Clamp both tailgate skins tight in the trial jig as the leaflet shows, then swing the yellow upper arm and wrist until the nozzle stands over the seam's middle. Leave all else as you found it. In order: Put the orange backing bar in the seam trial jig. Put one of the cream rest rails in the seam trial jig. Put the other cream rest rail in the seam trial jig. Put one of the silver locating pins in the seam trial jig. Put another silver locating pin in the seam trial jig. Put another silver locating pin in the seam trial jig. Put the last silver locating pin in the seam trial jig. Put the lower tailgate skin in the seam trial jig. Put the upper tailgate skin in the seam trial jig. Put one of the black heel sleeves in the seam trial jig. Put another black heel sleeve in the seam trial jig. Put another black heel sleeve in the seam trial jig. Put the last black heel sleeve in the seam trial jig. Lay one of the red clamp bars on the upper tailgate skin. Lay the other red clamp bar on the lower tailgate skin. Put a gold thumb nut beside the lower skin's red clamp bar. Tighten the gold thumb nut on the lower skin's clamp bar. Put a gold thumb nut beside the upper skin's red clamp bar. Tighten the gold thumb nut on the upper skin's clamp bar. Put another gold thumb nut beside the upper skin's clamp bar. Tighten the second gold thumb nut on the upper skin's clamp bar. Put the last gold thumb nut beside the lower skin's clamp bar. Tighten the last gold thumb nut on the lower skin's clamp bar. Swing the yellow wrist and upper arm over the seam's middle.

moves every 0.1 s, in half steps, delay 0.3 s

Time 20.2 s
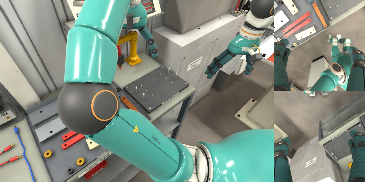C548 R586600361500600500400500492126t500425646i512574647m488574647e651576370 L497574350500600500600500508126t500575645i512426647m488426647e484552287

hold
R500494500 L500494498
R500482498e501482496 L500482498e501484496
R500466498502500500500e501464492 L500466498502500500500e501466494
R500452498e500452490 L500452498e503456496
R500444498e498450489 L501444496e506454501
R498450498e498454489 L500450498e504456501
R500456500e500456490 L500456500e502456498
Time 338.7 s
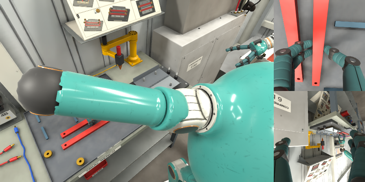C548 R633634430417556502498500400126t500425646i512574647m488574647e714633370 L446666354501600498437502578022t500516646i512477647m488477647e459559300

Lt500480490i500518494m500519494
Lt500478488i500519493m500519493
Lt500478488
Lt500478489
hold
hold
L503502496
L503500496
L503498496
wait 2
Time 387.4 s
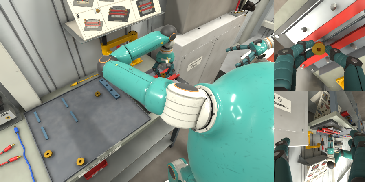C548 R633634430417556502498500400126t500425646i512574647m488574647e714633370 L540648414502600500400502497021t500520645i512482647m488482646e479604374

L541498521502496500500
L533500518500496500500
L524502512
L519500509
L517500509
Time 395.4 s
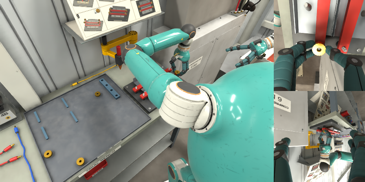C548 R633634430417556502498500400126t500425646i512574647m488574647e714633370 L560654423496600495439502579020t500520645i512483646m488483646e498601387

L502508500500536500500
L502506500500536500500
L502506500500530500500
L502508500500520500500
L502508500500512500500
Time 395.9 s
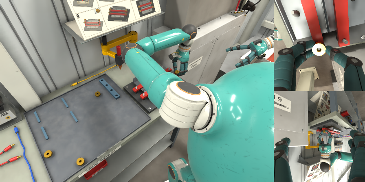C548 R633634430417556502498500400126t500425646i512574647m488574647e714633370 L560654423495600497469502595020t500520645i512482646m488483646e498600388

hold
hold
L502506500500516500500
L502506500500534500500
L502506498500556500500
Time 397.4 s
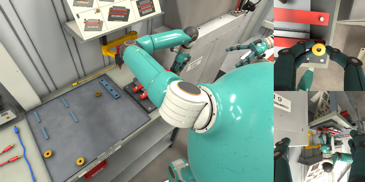C548 R633634430417556502498500400126t500425646i512574647m488574647e714633370 L560654423495600504584502554020t500520645i512482647m488483646e496597387

L503506496500580500500
L502508498498580500500
L500508498498580500500
L500508498500580500500
L500508498500578498500
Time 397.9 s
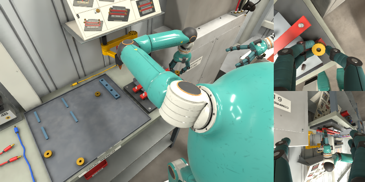C548 R633634430417556502498500400126t500425646i512574647m488574647e714633370 L560654422499600506599502484020t500520645i512482646m488482646e493595386

L500508498498578498500
L500508500498578500500
L500508500500578500500
L500508498500580500500
L500508500498580500500
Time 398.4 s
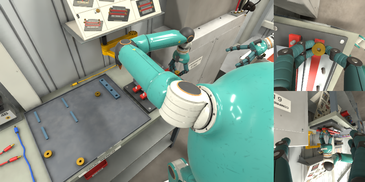C548 R633634430417556502498500400126t500425646i512574647m488574647e714633370 L559654422503600505563502422020t500520645i512482646m488482646e491595385

L500508500498580500500
L500506498500578500500
L500506498500578500500
L500508500498578500500
L502508500498576500500
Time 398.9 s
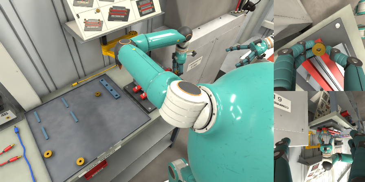C548 R633634430417556502498500400126t500425646i512574647m488574647e714633370 L559654423506600502487502401020t500520645i512482646m488482646e491594385

L502508500500564500500
L502506498500546500500
L502506498498526500500
hold
hold
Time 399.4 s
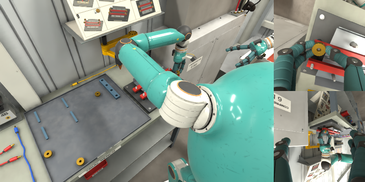C548 R633634430417556502498500400126t500425646i512574647m488574647e714633370 L559654423505600498436502423020t500520645i512482646m488482646e492594385

L502508498t500489497i500510497m500509498
Lt500496499i500503499m500503499
Lt500501500i500499500m500499500
Lt500502500i500498500m500498500
Lt500503500i500497500m500497500
Lt500504500i500496500m500496500
Lt500506500i500494500m500493500
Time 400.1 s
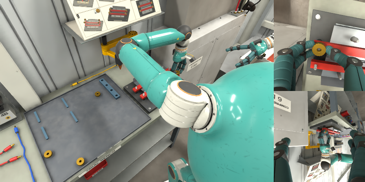C548 R633634430417556502498500400126t500425646i512574647m488574647e714633370 L559655423505600497430502428024t500522645i512481646m488480647e492594385

Lt500507500i500494500
Lt500507501m500496500
Lt500506501m500499500
L500500500500496500500
L500500500500480500500
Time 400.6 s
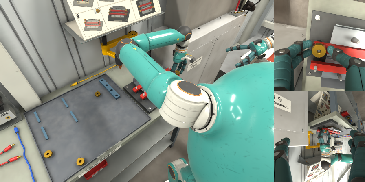C548 R633634430417556502498500400126t500425646i512574647m488574647e714633370 L559655423505600497430502428037t500528645i512474646m488474647e492594385

L500500498502458500500e496494497
L500500498502430502500e496494497
L500500500500410502500t500499500e498498500
L500502500500402502500t500496500
L500500502500400502500
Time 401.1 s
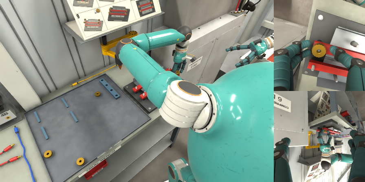C548 R633634430417556502498500400126t500425646i512574647m488574647e714633370 L559655422505600499448502414041t500532646i512473646m488473647e492593385

L500500500500402502500
L500500500500402502500t500498500
L502500500498402500500
L502500500498400500500
L500500500498400502500
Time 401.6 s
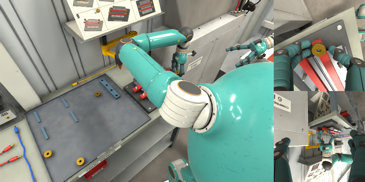C548 R633634430417556502498500400126t500425646i512574647m488574647e714633370 L559655422503600502537501407038t500528646i512473646m488473647e492594385

L500498500498400502500
L500500502498400500500
L500500502498402500500
L500500500498402500500
L500498498498400500500
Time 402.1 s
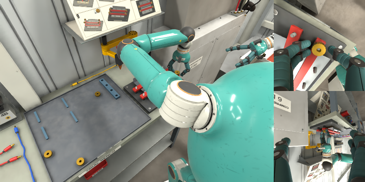C548 R633634430417556502498500400126t500425646i512574647m488574647e714633370 L559655422500600501597500475037t500528646i512473646m488473647e494596386

L502500500500400500500
L502502500500402500500
L500502500500400500500e500500500
L500500500500400500500
L500498500500400500500
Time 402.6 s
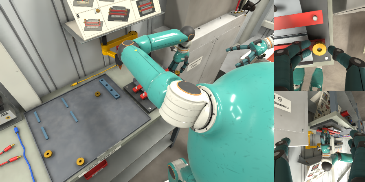C548 R633634430417556502498500400126t500425646i512574647m488574647e714633370 L560655422500600500578500563037t500528646i512473646m488473647e494597386

L500500500500402500500
L500500500500400500500
L500500500500400500500
L500500500500400500500
L500500500500402500500
